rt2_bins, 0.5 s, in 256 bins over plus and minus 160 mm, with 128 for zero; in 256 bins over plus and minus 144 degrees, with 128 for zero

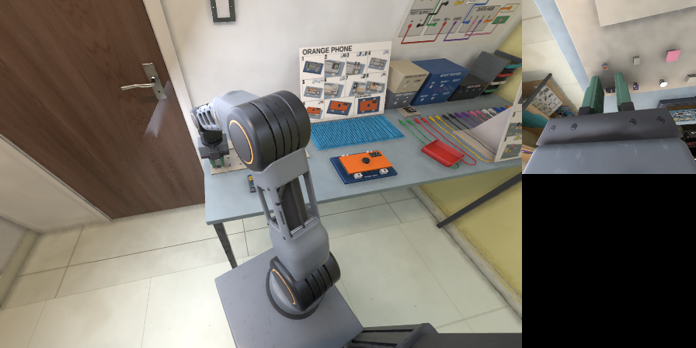R 512 49 27, 0 0 -100, -24 -97 0, 21. Base. Head -27 51. Camera 8 131 545, 56 -29 -77, -46 -89 0

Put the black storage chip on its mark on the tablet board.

0 128 128 127 128 128 128 198 128 128 128 128 128
